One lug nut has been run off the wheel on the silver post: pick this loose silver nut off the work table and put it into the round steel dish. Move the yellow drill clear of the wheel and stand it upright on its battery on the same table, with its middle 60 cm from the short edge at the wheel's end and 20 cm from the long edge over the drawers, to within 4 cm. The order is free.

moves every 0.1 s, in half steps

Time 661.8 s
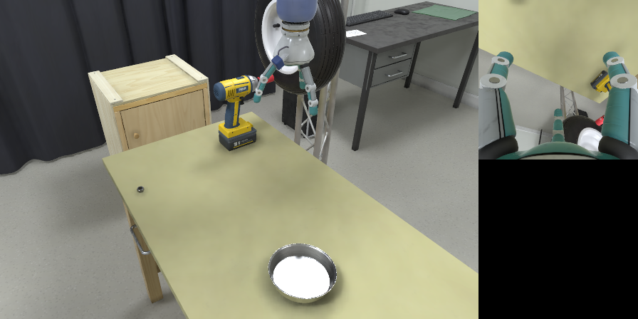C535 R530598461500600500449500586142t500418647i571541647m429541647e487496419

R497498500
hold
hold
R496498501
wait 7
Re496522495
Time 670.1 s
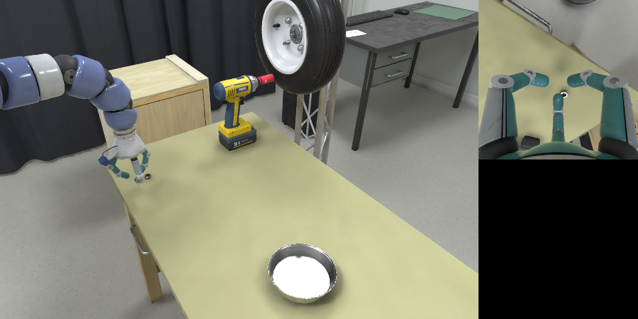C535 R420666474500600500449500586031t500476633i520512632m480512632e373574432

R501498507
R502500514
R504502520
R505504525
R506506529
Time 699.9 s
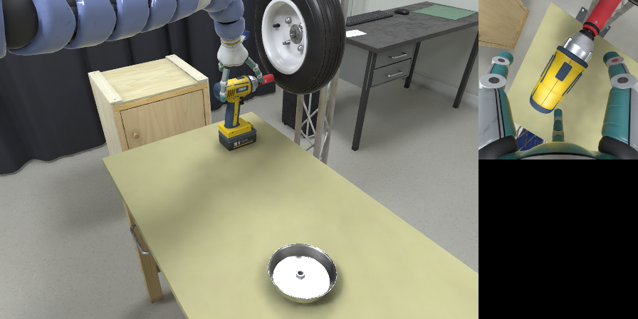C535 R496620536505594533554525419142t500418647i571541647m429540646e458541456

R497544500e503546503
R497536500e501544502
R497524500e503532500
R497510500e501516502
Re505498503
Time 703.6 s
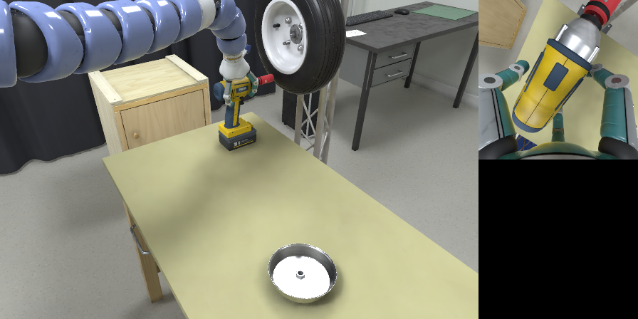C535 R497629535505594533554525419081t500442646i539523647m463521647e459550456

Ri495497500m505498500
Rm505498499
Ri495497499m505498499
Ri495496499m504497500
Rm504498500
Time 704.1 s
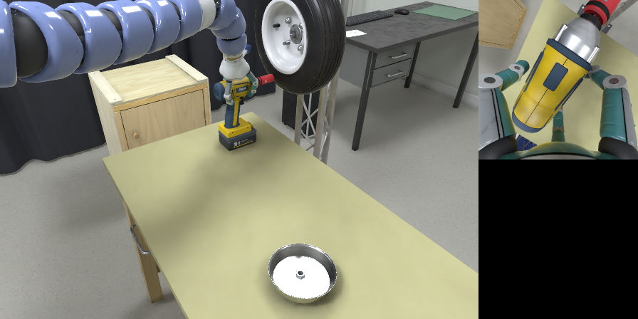C535 R497629535505594533553525419073t500442646i535521647m469518646e459550456

Rm503498500
Ri496496500m504498500
Rm504498500
Rm504498500
Ri495496499m504498500
Rm501499500
Ri495496499m499500500
hold
Ri496496499
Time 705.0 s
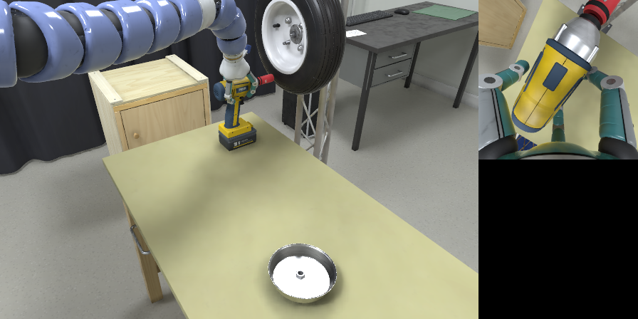C535 R497630535505594533553525419068t500442646i531520647m474516647e459550456

Ri496495499
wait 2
Rt500505500i497496499m503498499
Rt500506500i496495498m504497498
Rt500507500i494494498m506496498
Rt500511499i486490495m513492495
Rt500517498i479486491m519489491
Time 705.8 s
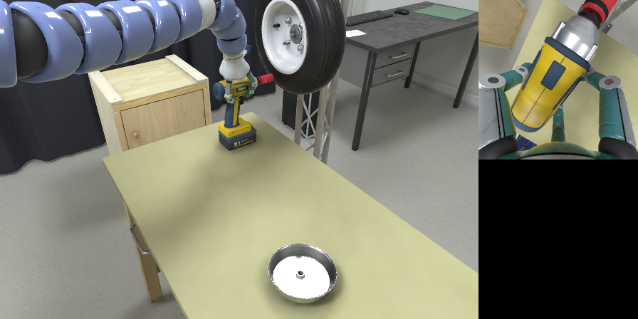C535 R497630535505594533553525419056t500450646i527518646m478513645e459550456

Rt500517498i479486491m520488490
Rt500527494i473480483m527481481
Rt500527494i475479484m524480482
Rt500533490i471476480m524476481
Rt500532491m521475483
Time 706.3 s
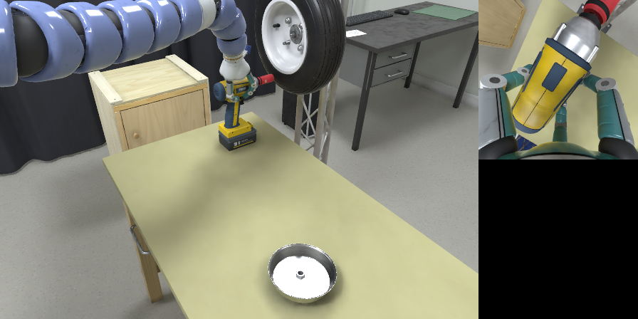C535 R497630534505595532554525419043t500454645i519517644m490514642e459550456

Rt500531491i472475481m520474482
hold
hold
Ri474475480m518473481
hold
hold
Ri475475481m517472482
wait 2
R494494502m516471482
R494492502
R495488504i476475482m515470483
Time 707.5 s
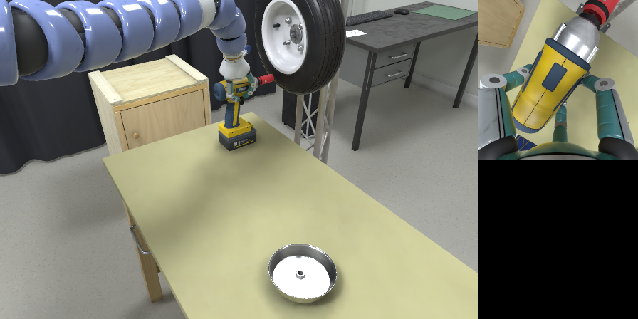C535 R497630534505595531554524419042t500454646i519516645m490514643e459549456

R495486504
R494482502i477475482m514470482
R496480501
R496476501i478475483m514469482
R499474498
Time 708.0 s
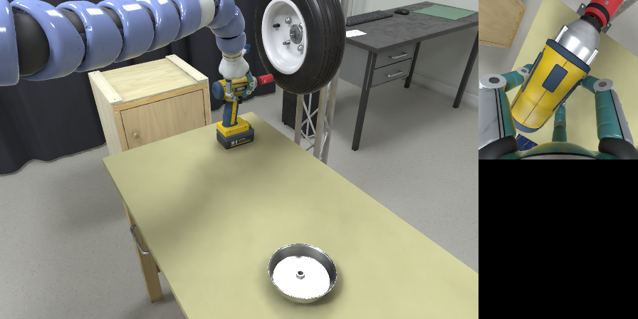C535 R496629535505595531554524419042t500453645i517517645m488512644e458549456

R499470496i481474483m514470482
R500470497
R499458496
R499458498i482474484m514470482
hold
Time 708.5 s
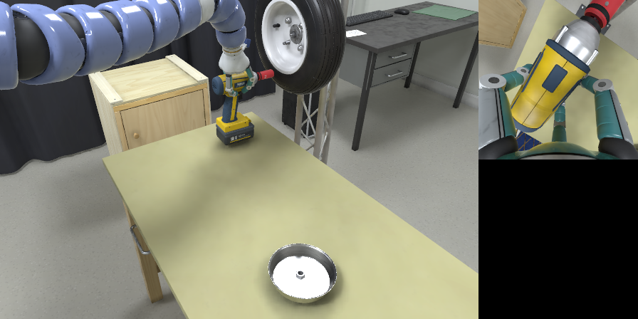C535 R497624535505595532554524419042t500453645i517516645m488512644e458548455

R496482498i483473484
hold
hold
Ri473478478m527480477
R497486497503500500500
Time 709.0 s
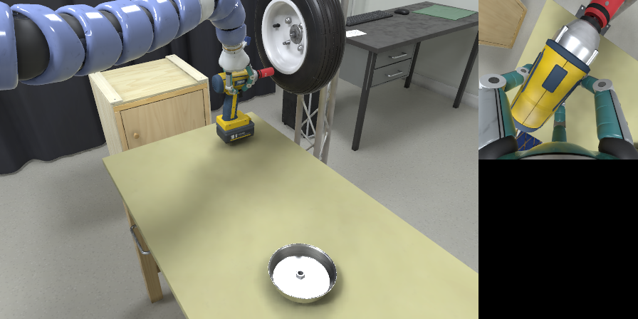C535 R497623535505595532554524419042t500453645i517517645m488512644e458548455

R496486493
R497484487
R497482481t500530492i474474478m524476478
R500480476
R501476470
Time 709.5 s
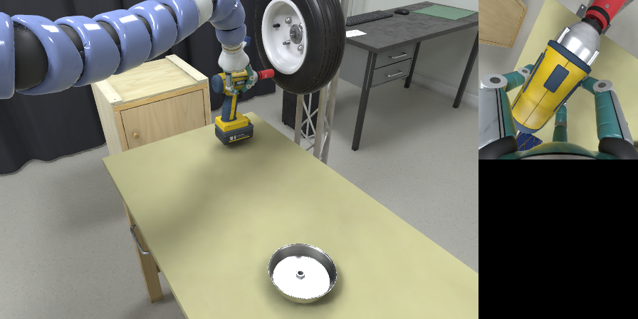C535 R496622532505595532554525419041t500455646i515518645m490514644e457551453

R496480461
R495480454
R494480450
R494480447
R498482446
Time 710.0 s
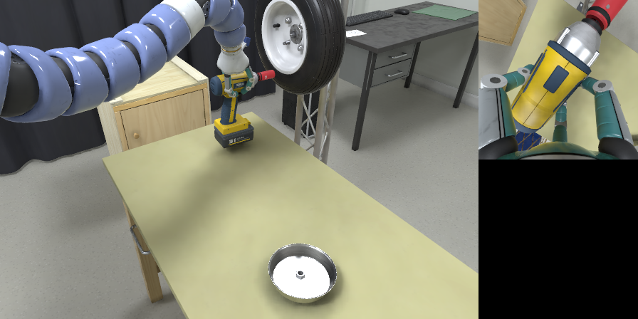C535 R496620524505594533554525419041t500455646i515518645m490514644e451561447

R498482446i476474479m523475478
R501482446
R498486446
R497488447
R494492447
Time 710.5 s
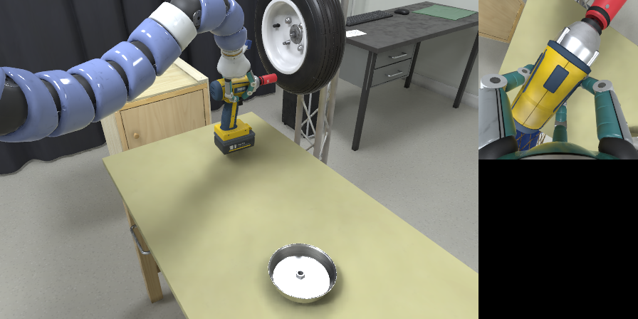C535 R496619511505594533554525419041t500455646i515518645m490514644e446567443

R494488447
R496488446e480498480
R496488446e482490482
R497486447e483484480
R498484454i474476479m524478478
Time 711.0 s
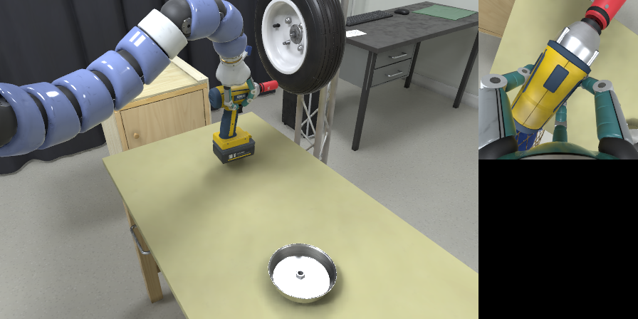C535 R496619500505594533554525419041t500455646i515518645m490514644e440569439

R499488462
R497494469e494496487
R498492476e497486490
R499486480e499480490
Re503480492
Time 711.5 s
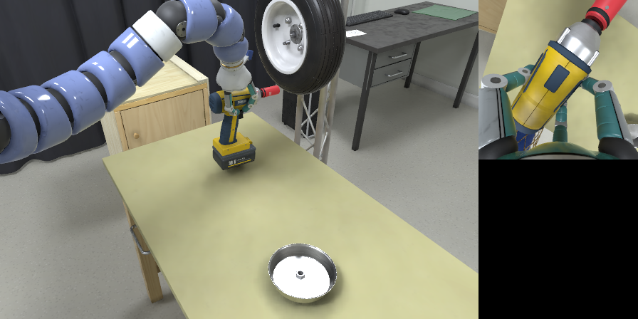C535 R496619492505595532554525419041t500455646i515519645m490514644e438568437

hold
R496490498
hold
hold
R496488498503500500500
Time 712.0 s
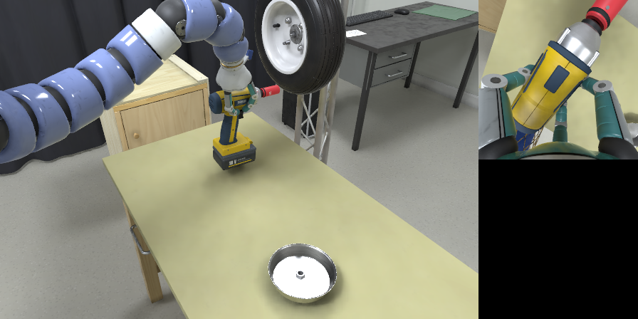C535 R496619492505595532554525419041t500455646i515519645m490514644e437568436

hold
R497488500
Re507494496
Re507492496
Re507490496
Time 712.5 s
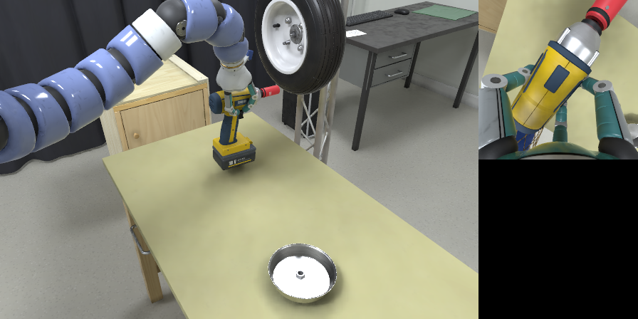C535 R496619492505594533554525419041t500455646i515519645m490514644e437567436

Re505486496
Re505482493
hold
Re502482493
Re503480492
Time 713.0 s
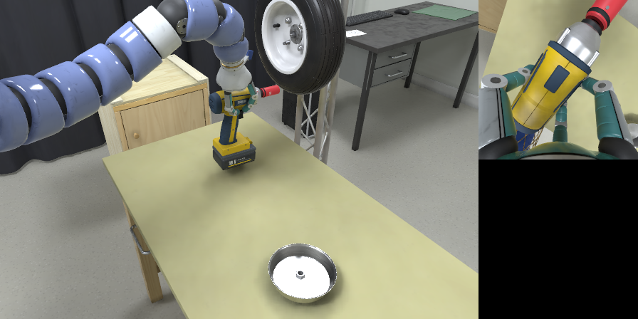C535 R496619492504594532554525419041t500455646i515519645m490514644e437565435

R497488497e503474492
Re504472489
Re504472489
Re504472489
Re505472490
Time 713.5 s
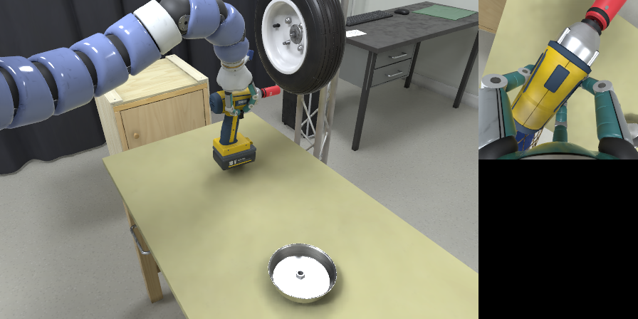C535 R497619492505595532553525419041t500455646i515519645m491514644e438560433

hold
Re503476492
Re505472490
Re508464488
Re508464488
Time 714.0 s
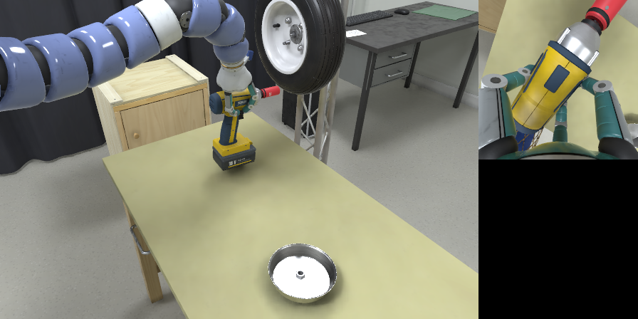C535 R497619492505595532553525419041t500455646i514519645m491514644e438555431

Re509464489
R496486498e509468489
Re509470492
Re508476491
Re506482492
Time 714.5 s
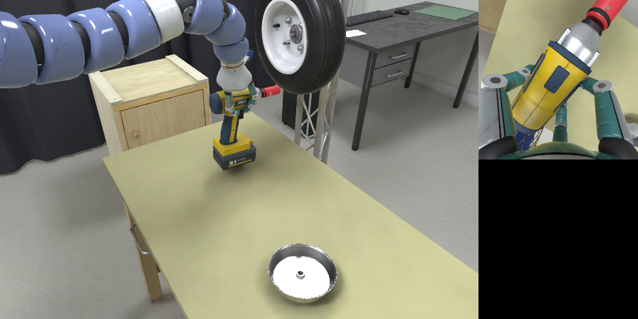C535 R497619492505595532553525419041t500455646i514519645m490514644e439549429

Re506482495
R496486498
hold
hold
hold
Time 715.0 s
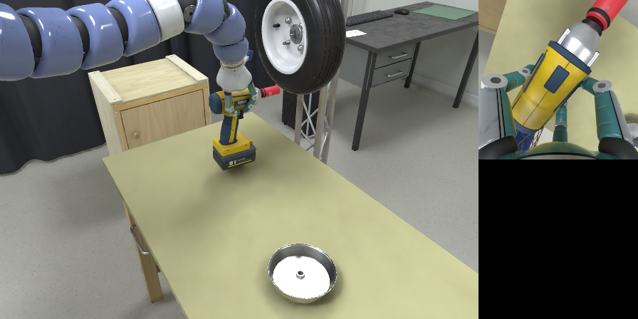C535 R496619492505594533554525419041t500455646i514519645m491514644e440547428

R496484495
R495486488
R496486480
R496488474
R497488466
